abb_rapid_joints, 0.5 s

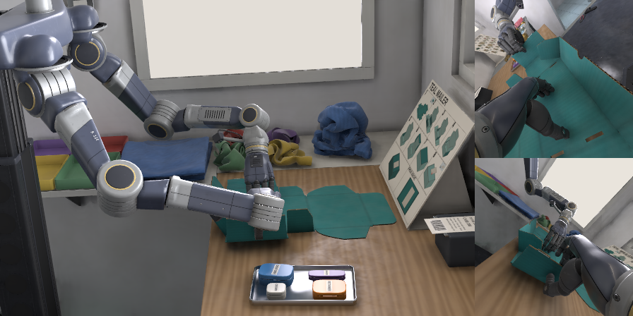R joints 43 57 -74 40 125 -88 -106, 522 -189 66, -2 52 -85, -2 85 52, 26, tips 16 17 108, 17 73 108, 6 44 74, -10 42 67, -21 39 60. L joints 15 42 -47 62 64 -76 -69, 515 20 15, 2 -1 -100, 0 100 -1, 88, tips 16 7 124, 21 -97 125, 4 -96 124, -12 -99 122, -28 -98 106. Torso joints 620. Base. Camera 539 -1769 810, -3 94 -34, 100 1 -6
T_ROB_R: MoveAbsJ [42.7,57.3,-74.1,40.0,125.0,-88.5,-105.9], vmax, fine, tool0;
T_ROB_R: g_MoveTo 25.8;
T_ROB_R: Set_thumb [16.5,17.4,107.9];
T_ROB_R: Set_index [16.6,72.8,107.5];
T_ROB_R: Set_middle [6.3,43.6,74.0];
T_ROB_R: Set_ring [-10.1,41.6,67.1];
T_ROB_R: Set_little [-21.4,39.2,59.7];
T_ROB_L: MoveAbsJ [15.2,42.2,-47.3,61.6,64.1,-76.5,-68.5], vmax, fine, tool0;
T_ROB_L: g_MoveTo 88.2;
T_ROB_L: Set_thumb [15.5,6.6,123.7];
T_ROB_L: Set_index [20.6,-97.5,125.1];
T_ROB_L: Set_middle [3.7,-95.7,124.1];
T_ROB_L: Set_ring [-12.4,-98.9,121.6];
T_ROB_L: Set_little [-27.9,-97.7,105.8];
Set_torso [620.2];
Set_base [0.0,0.0,0.0];

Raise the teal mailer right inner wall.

T_ROB_R: MoveAbsJ [40.0,53.1,-70.0,47.2,129.5,-84.9,-101.1], vmax, fine, tool0;
T_ROB_R: g_MoveTo 9.3;
T_ROB_R: Set_thumb [16.4,25.0,104.6];
T_ROB_R: Set_index [16.1,73.2,107.7];
T_ROB_R: Set_middle [6.3,43.6,74.1];
T_ROB_R: Set_ring [-10.2,39.2,65.6];
T_ROB_R: Set_little [-21.2,39.2,59.7];
T_ROB_L: MoveAbsJ [14.6,41.9,-47.4,59.0,64.4,-75.8,-70.3], vmax, fine, tool0;
T_ROB_L: g_MoveTo 85.7;
T_ROB_L: Set_thumb [15.0,2.5,124.6];
T_ROB_L: Set_middle [4.1,-97.2,125.6];
T_ROB_L: Set_ring [-12.5,-98.7,121.6];
T_ROB_L: Set_little [-28.2,-99.1,105.6];
Set_base [-0.1,0.0,0.0];
